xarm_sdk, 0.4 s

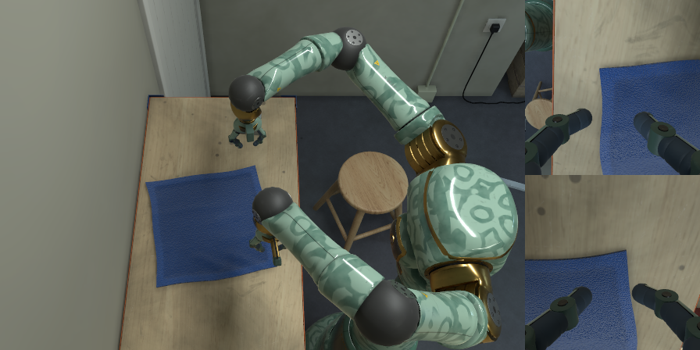R 403 -211 93, 0 0 -100, -99 -17 0, 21, tips 0 -17 96, 0 16 97. L 357 27 101, 0 0 -100, 100 9 0, 22, tips 0 17 96, 0 -16 97. Camera 381 429 1088, -1 -49 -87, -100 0 1
right.set_servo_cartesian([402.7, -211.5, 93.2, 179.9, -0.1, -80.4])
right.set_gripper_position(219)
right.move_thumb(0.0, -16.6, 96.4)
right.move_index(0.0, 15.7, 96.9)
left.set_servo_cartesian([356.8, 27.4, 100.8, -179.8, -0.1, 94.9])
left.set_gripper_position(228)
left.move_thumb(0.0, 17.0, 96.2)
left.move_index(0.0, -16.2, 96.8)

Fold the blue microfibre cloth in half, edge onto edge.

right.set_servo_cartesian([402.8, -211.2, 92.3, 179.9, 0.0, -80.1])
right.set_gripper_position(222)
right.move_thumb(0.0, -16.8, 96.4)
right.move_index(0.0, 16.0, 97.0)
left.set_servo_cartesian([362.2, 29.6, 92.3, -180.2, -0.1, 99.7])
left.set_gripper_position(233)
left.move_thumb(0.0, 17.1, 96.4)
left.move_index(0.0, -16.7, 97.0)
